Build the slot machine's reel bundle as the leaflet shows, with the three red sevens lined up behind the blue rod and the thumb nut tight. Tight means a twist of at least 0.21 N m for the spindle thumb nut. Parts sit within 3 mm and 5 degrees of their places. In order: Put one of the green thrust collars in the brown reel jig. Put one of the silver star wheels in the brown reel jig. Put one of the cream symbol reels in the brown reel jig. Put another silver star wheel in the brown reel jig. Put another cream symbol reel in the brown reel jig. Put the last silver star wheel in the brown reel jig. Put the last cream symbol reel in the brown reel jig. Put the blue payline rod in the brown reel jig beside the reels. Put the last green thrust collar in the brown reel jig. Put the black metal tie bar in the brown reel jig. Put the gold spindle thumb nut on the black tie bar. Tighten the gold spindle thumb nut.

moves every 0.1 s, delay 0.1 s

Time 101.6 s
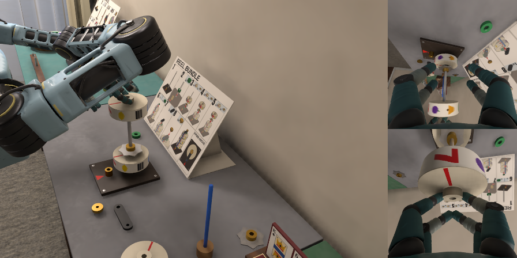C532 R461621479563574524466499594029t518478630i519523630m481506625r481494625e479561414 L432650517548574452571500570058t518537631i519463631m481463631r481537631e330596534

R501504498
hold
hold
hold
R500501498
R500503498t501514495i499475489
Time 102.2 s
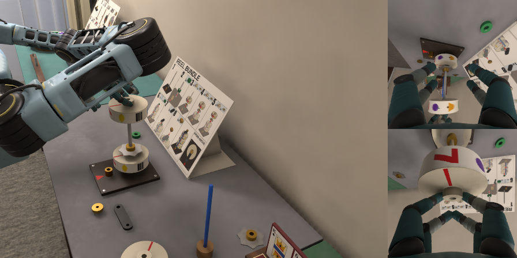C532 R461622479563574524466499594029t518478630i519523630m481506625r481494625e479562414 L432650517548573452571500570058t518537631i519463631m481463631r481537631e330596534

R500506499e498500502
R500508499 Le502497501
R500510498
R499513498t500516495i499474489m500493496r500507496
R499516498
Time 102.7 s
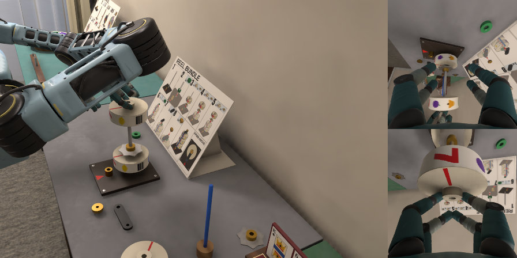C532 R461625479563574524466499594029t519477630i519523630m481506625r481494625e479563415 L432650517548573452571500570058t518537631i519463631m481463631r481537631e330595534

R500519498m500492496r500508496
R501520498
R501521497
R500520497
R500520497
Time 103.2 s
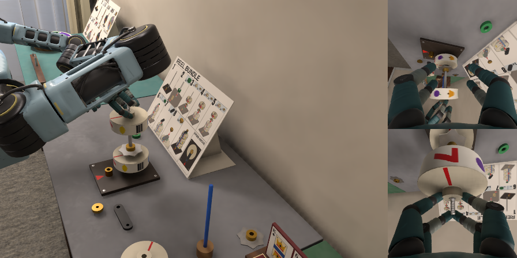C532 R461635479563574524466499594029t519478630i519523630m481506625r481494625e479567418 L432650517548573452571500570058t518537631i519463631m481463631r481537631e330595534

R500520497
R499520497
R499516497t499515495m500493496r500507497
R500511497
hold
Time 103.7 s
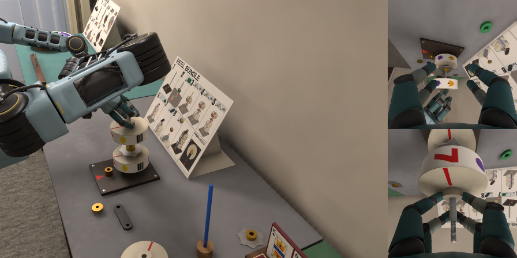C532 R461643479563574524466499594029t518478630i519523630m481506625r481494625e479571420 L432650517548574452571500570058t518537631i519463631m481463631r481537631e330595534

hold
R500500498
hold
Ri500475490m500494497r500506497
hold
R500501497
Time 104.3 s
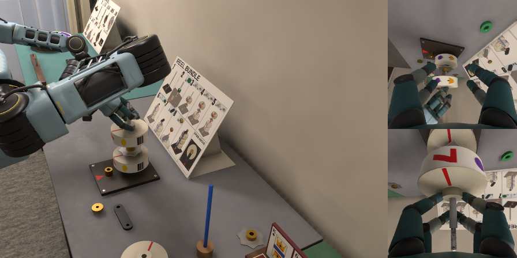C532 R461643479563574524466499594029t518478630i519523630m481506625r481494625e479572420 L432650517548573452571500570058t518537631i519463631m481463631r481537631e330595534

R500504497
R500509498500501500500
R500513498t501514496e497505506
R500515498500501500500
R500515498500501500500
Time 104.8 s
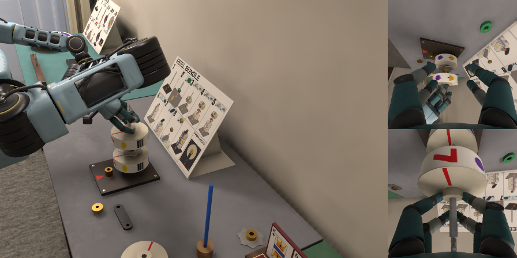C532 R461647479563574523467499594029t519478630i519523630m481506625r481494625e479573422 L432650517548573452571500570058t518537631i519463631m481463631r481537631e330595534

R500513498
R501510497
R500507497t500513496i500476490m500495498r500505498
R500506497
R500504497500501500500
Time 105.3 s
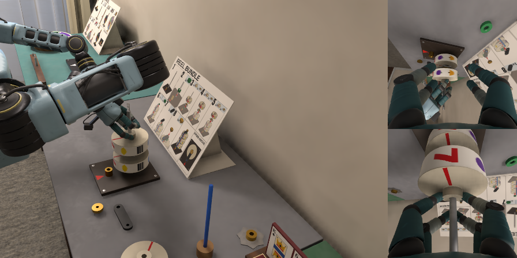C532 R461652479563574523468499595029t519478630i519523630m481506625r481494625e478576423 L432650517548573452571500570058t518537631i519463631m481463631r481537631e330595534

Ri500477491m500496498r500504498
Rt500512496
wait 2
Rt500506498i500488496m500498499r500502499
Rt501500500i500500501m500499500r500501500
Rt500498500i500502500m500502500r500498500
Rt500496500i500504500m500504500r500496500
Rt500488501i500510500m500517503r500483503
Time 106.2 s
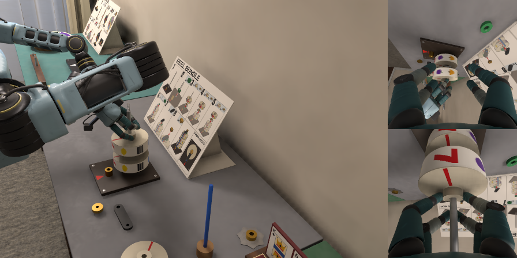C532 R461652479564574522468498595032t518477630i519525630m481508626r481493626e478576423 L432650517548574452571500570058t518537631i519463631m481463631r481537631e331595534

Rt500485501i500514500m500521504r500479504
Rt500484501i500515501m500521504r500479504
Rt501487501i500514501m500514503r500486503
Rt501490500i500510500m500509501r500491501
Rt501494500i500508500m500505501r500495501
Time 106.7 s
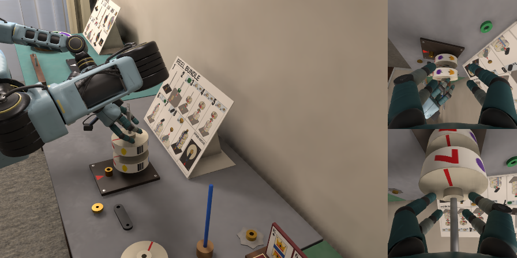C532 R461652478564574522468499595062t518461631i519539631m481530630r481470630e478576423 L432650517548573452571500570058t518537631i519463631m481463631r481537631e331595534

Rt500501500i500497500m500499500r500501500
Rt500513499i500481498m500485497r500515497
Rt500524496i500464493m500470491r500530491
Rt501532492i500454485m500461483r500539483
Rt501523494i500468489m500477491r500523491
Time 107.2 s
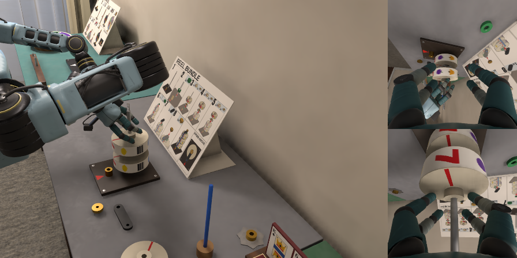C532 R461652479564574522468499595035t518473629i519524629m481515627r481485627e478576423 L432650517548574452571500570058t518537631i519463631m481463631r481537631e331595534

Rt500511498i500479494m500487497r500512497
Rt500506500i500487497m500498502r500502502
Rt500503501i500492499m500502504r500498504
Rt500501501i500494499m500505503r500496503
Rt500499501i500496500m500506503r500494503
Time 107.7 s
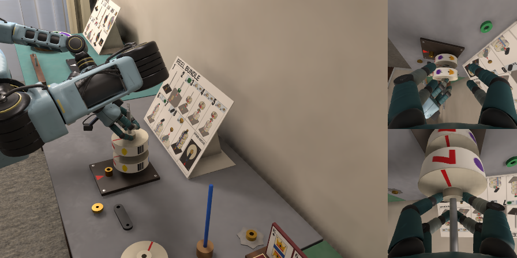C532 R461652479564574522468498595030t518478629i519524630m481508627r481492627e478576423 L432650517548573452571500570058t518537631i519463631m481463631r481537631e331595534

Ri500498500m500504502r500496502
R501501498i500499500m500499500r500500499
R501500499500501500500t500499500i500501500m500498499
Rt500497500i500503500m500500499r500500499
Rt500495500i500505500m500503499r500497500
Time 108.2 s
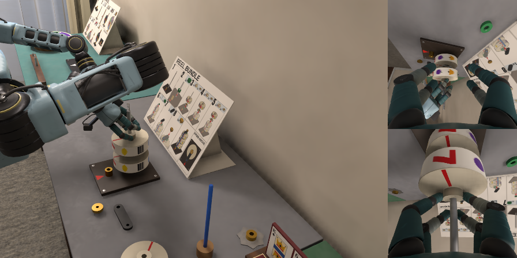C532 R461652479564574522469499595032t518477630i519525630m481510628r481490627e478576423 L432650517548574452571500570058t518537631i519463631m481463631r481537631e331595534

Rt500483501i500516500m500522502r500478503
Rt500481501i500518500m500524503r500476503
Rt500480500i500518500m500521502r500478502
R500500498t501486499i500507500m500513501r500487501
Rt501491500i500497501
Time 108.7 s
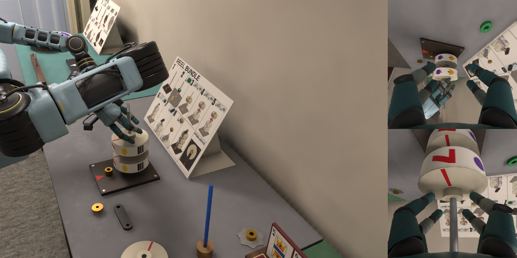C532 R461652479564574521469499595070t518456630i519543630m481532630r481468630e478576424 L432650517548573452571500570058t518537631i519463631m481463631r481537631e330595534

Rt501501501i500494501
Rt500506501i500494501
hold
R500500499t500506500
Rt500505500
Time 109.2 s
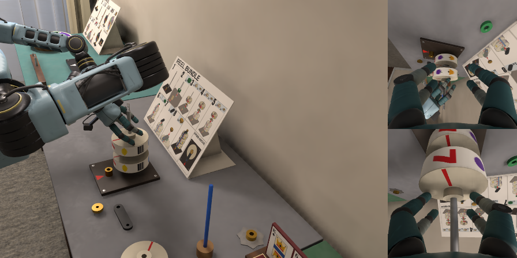C532 R461652478564574522469499595066t519456631i519538631m481536631r481464631e478576423 L432650517548574452571500570058t518537631i519463631m481463631r481537631e330595534

R500498499t500505500 L500498499
R500492499t500503500i500497499m500497500r500503500e499492501 L500492499e501494500
R500484499t500509500i500485498m500487499r500513499e499483501 L500483499e501485500
R500475498t500502500i500499500m500501500r500499500e500475500 L500474498e502476500
R500468498i500502500e500471499 L500468498e501472500
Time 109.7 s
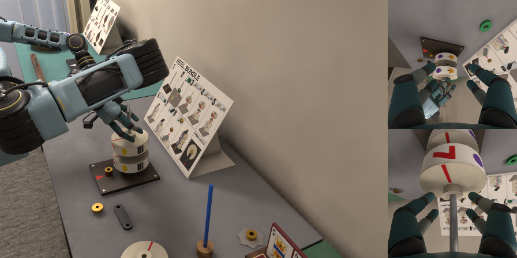C532 R461648479564574522469499595052t519464631i519532630m481531631r481469631e478571424 L432646517548573452571500570058t518537631i519463631m481463631r481537631e330591534

R500466498t500498500e501470498 L500467498e501471500
R500468499e500471499 L500468498e501472500
R500472499e500474500 L500471498e501473500
R500473499e500474500 L500473499e502474500
R500474498e500474500 L500474499e502474500
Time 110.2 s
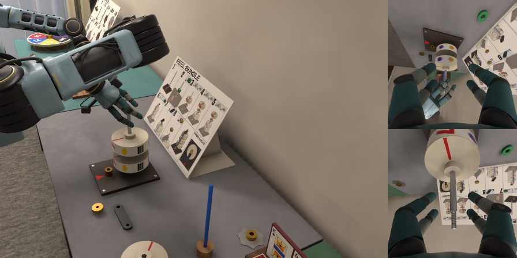C532 R461634479564574522469499595057t519463631i519536631m481537631r481463631e478559423 L432632517548574452571500570058t518537631i519463631m481463631r481537631e330579534

R500476498e500475501 L500476498e502474501
R500482498e499479502 L500481498e503477501
hold
hold
hold
